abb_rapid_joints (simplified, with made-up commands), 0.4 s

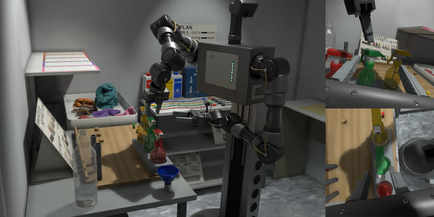R joints 119 -16 -129 82 -73 40 93, 502 -54 262, -7 -38 -92, -99 15 2, 42. L joints 1 11 -78 130 53 -16 -21, 371 -36 222, 88 -47 9, -47 -88 0, 86. Torso joints 805. Base. Camera 1287 1106 695, -56 -77 -29, -81 58 2
T_ROB_R: MoveAbsJ [119.4,-16.0,-129.2,81.8,-73.1,39.8,93.3], v10, fine, tool0;
T_ROB_R: g_MoveTo 42.1;
T_ROB_L: MoveAbsJ [0.7,11.2,-78.1,129.8,52.8,-15.5,-20.8], v10, fine, tool0;
T_ROB_L: g_MoveTo 85.6;
Set_torso [805.1];
Set_base [0.0,0.0,0.0];

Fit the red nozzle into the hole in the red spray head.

T_ROB_R: MoveAbsJ [122.1,-9.9,-125.7,90.9,-64.9,32.4,86.7], v100, fine, tool0;
T_ROB_L: MoveAbsJ [0.7,11.4,-78.1,129.6,52.8,-15.3,-20.6], v10, fine, tool0;
Set_torso [806.3];
Set_base [-0.2,0.0,0.0];
